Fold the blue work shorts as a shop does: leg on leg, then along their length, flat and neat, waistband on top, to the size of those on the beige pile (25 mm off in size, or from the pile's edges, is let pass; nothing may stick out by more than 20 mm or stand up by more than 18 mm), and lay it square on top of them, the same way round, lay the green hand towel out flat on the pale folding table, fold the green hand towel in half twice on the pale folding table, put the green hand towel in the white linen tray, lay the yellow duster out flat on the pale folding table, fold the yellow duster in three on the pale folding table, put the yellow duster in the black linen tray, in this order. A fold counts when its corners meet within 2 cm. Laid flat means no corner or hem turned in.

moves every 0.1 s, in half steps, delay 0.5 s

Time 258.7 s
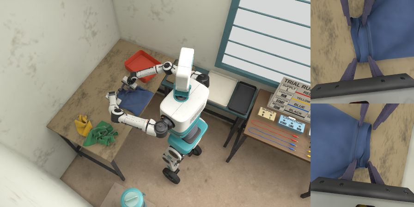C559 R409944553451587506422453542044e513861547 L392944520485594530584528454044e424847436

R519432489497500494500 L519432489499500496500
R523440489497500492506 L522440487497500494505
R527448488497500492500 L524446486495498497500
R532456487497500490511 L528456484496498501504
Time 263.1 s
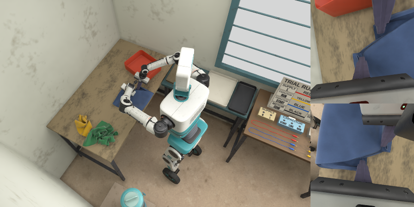C559 R443946560469595493415475546000e535854568 L412944550469587539577547458000e437852457

R500508500 L498510500
R498504500500498500500
R496502501500496502500
R492502501500496502500
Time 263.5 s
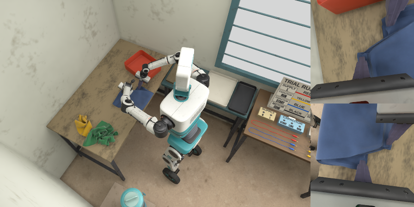C559 R445947562469595492415475546000e536855568 L408946552469587539577547457000e438855459

R488502504500496502500
R484502504
R482500505502496502500
R479500505
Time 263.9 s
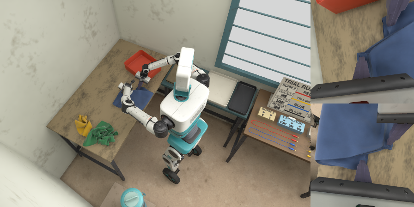C559 R444948562469595492414475545000e536856568 L408947552469586539577547458000e439856459

R475500506500496502500
R473500506500496502500
R475500506
R484502504
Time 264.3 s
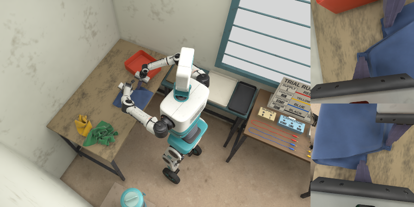C559 R442948563468594492413474543000e534857566 L408947552469586539577547458000e439856459

R494502503
R498500500
hold
hold
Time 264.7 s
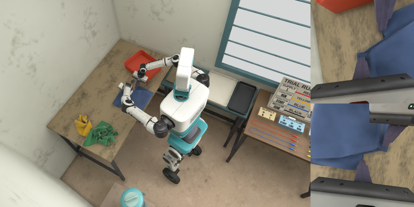C559 R436948564467594491412473540000e529859563 L408947552469586539577547458000e439856459

hold
R498500502500498500500
hold
R498502500500500500500
hold
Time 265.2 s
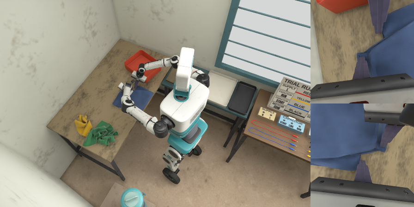C559 R435948564467594492412472540000e528860562 L408947552469586539577547458000e439856459

hold
hold
R506478501501508492500
R514458500500516484500
R525466494499512480500
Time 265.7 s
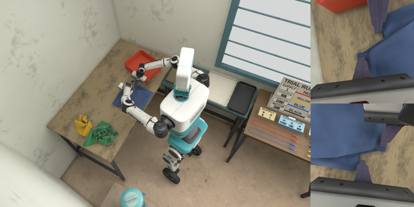C559 R435948564467594492412472539000e528860562 L408947552469586539577547458000e439856459

R541490490499506478500e492476499
R547500487501502478500
R545500487501500480500
R529504490498500488500
R516512496
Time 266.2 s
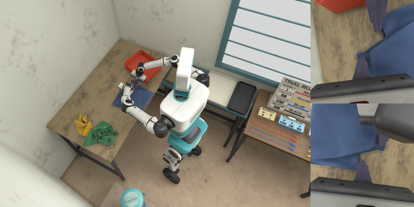C559 R437942564473596494414479545000e527855562 L408947552469586539577547458000e439856459

R508518499500500498500
R504524499
R502530500
R500530500
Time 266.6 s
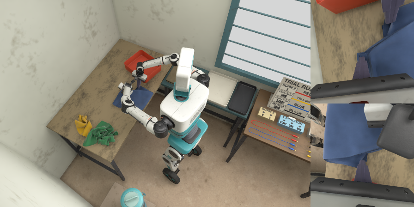C559 R446942561487599494412491547000e527852563 L408947552469586539577547458000e439856459

R500520500
hold
hold
R492504503
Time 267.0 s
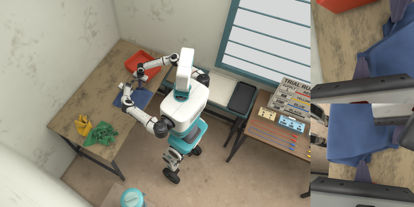C559 R448946561488599494412493547000e527855562 L408947552469586539577547458000e439856459

R485504506500498502500
R481504505500496502500
R481504507500496502500
R481504505502496502500
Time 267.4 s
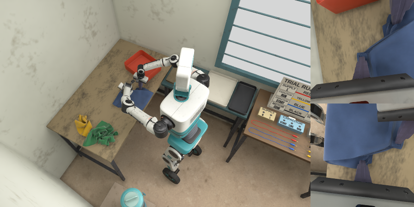C559 R448949561488599494412493547000e527856562 L408947552469586539577547458000e439856459

R481504505502496502500
R481504505500496502500
R482504505500496502500
R482504505502496502500
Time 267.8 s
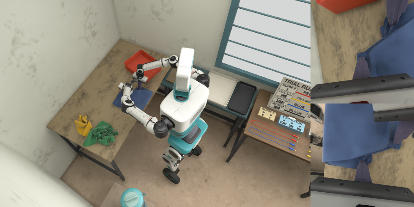C559 R445949562488599493411492545000e524857559 L408947552469586539577547458000e439856459

R482504505502496502500
R486504504500498502500
hold
hold
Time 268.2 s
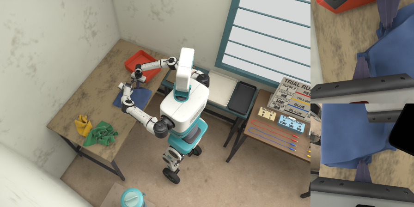C559 R441949563487599494410491543000e521859556 L408947552469586539577547458000e439856459

hold
R500484500 L500486498
R502464498e511470517 L502466498
R504454497 L504456499
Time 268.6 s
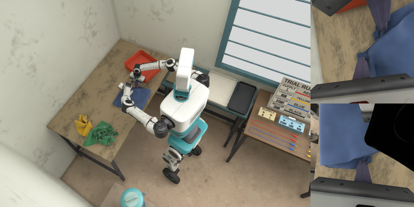C559 R439949563486599494409490541000e519859554 L408947552469586539577547458000e439856459

R506454497500500502514 L508454497500500500514
R506456497500500502500 L509456491497498496500
R505456495501502504529 L510458486495498495529
R507458491501502506500 L511460478493500493500
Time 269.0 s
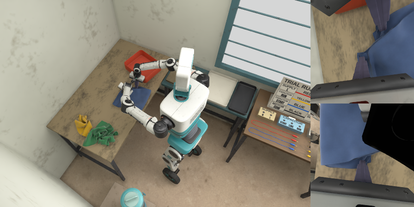C559 R439946563486599494409489541000e520856556 L408944552469587539577547458000e437853458

R507458491501502506520 L514460472493500493514
R508458489501502506500e521466519 L516460461493498493500
R508458487501502506514 L517462453493498493514
R510458484501502504500 L516462445493500493500
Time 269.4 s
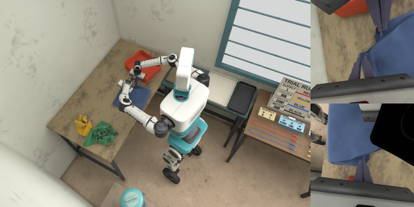C559 R440937563484599495410488541012e523852559 L410935551470587538578546458023e435847456

R510460482501502504514 L519462437493500493514
R509460480501502506500 L522462430493498493500
R511462480501502506515 L523462426493498493514
R513462480501502506500 L525462421493498493500
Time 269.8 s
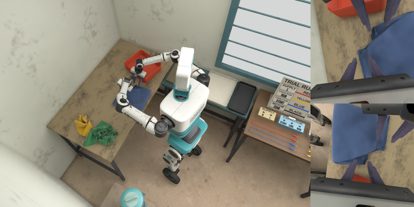C559 R442926560479598497411482543057e530843565 L413925542474591533581539456058e431837449

R511462478501502506513 L526464415493500493514e486460433
R513464476501502504500 L527466409493500493500
R513466476501502504500 L525470409493498493500
R510480484 L515482441493498495500
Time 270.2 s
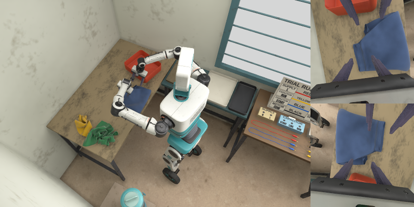C559 R444918556475597498413478544086e534838568 L418917528478593529583533455086e426829437

L507494479
L502502500498500498500
hold
hold
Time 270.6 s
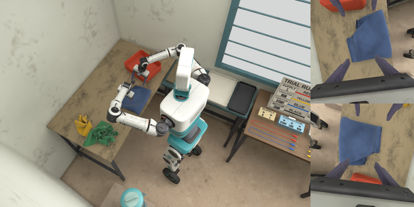C559 R447910551471596500415474545099e539833570 L423909509482595525584528454100e423822421

hold
R500500498 L498500500
hold
L498500498
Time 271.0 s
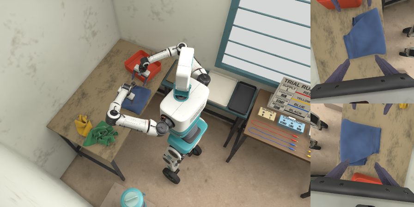C559 R447909550470596499415474545099e539833570 L424908506483596523585526454100e423821419

hold
hold
hold
R530512498506500511504e541492516 L530514485506500511500
R562526495511500523508 L560528471511500523500
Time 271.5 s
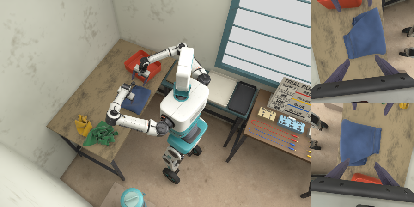C559 R447909550470596499415474545099e539833570 L424908506483596523585526454100e423821419

R575532491514500528500 L572532467514500528500
R569532490514500528507 L567532472514500528500
R559538491512500527500 L557538475514500526500e504518552
R549540493512500525504 L549538478514500524500
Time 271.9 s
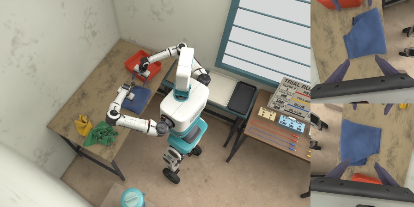C559 R449910550468595501416470545099e542832571 L426910505480595524584529454100e423821419

R542540494514500524500 L542538484514500526500
R532542497516500526504 L530540487514500526500
R518542499514500528500 L519542493514500526500
R510542501514500526500 L510542497514500524500
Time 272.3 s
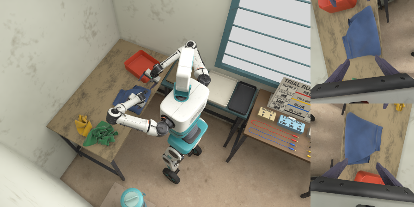C559 R464917548448585511424449541111e561836577 L440917498461585534575551459100e424823425

R504548501508500515500 L504546499508500515500
R498556500 L500554502503500506500
R496562501 L496560503e511540517
R496566501 L496562503
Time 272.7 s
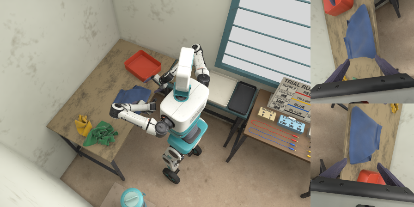C559 R471926547433572519436431534119e571850578 L447925495446572543563569465100e426836441

R498562500e487532492 L496558501
R498554500 L498552500e510530511
R500548500 L498546500e515516522
R500542502 L500542500e520508527
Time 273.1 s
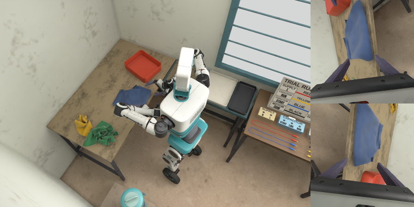C559 R471938547428566522441426532119e571860577 L448937495441566546558575468100e430848447

R500536502 L500536500e520508525
R500532500 L502532500
R500526500 L500526500e509512509
R500516500 L500516500
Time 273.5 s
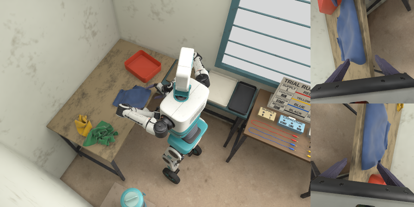C559 R471950547428566522441426532119e569867575 L447948496441566546558575468100e432854451

L502510500498498498500
R504504497 L504504499
R506500497 L506502497
R509500495 L507502495
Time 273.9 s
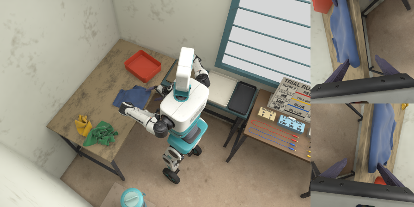C559 R471957547428566522441426532119e567871573 L447955496440566546558575468101e436857454

R511500494 L511502494
R515500494 L513500494
R519500493 L515500494
R521502491 L515502492
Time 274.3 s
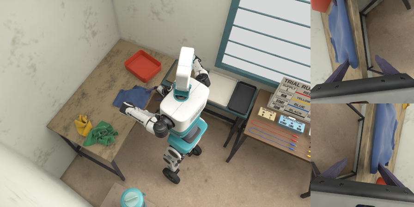C559 R472958547428566522441426532120e568871573 L447956496440566545559574468101e436858455

R523502489 L517502489
R522500487 L517500489500502500500
R524500486 L519500491
R526500486 L521500489
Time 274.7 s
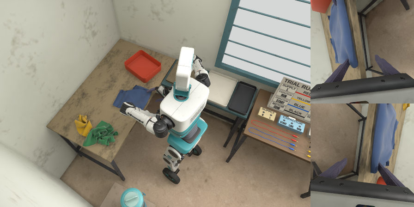C559 R475958546428566522441426532120e570872573 L450956495440567545559574468101e437859455

R528500486 L523500489
R528500486e514502502 L521500489
R519500491
R506500497500500502500 L504500497
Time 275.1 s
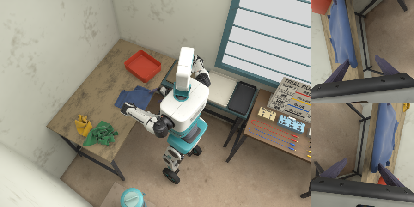C559 R480958543428566522441426532120e573873573 L453956492441566546558574468101e438861456

L500500500
hold
hold
hold
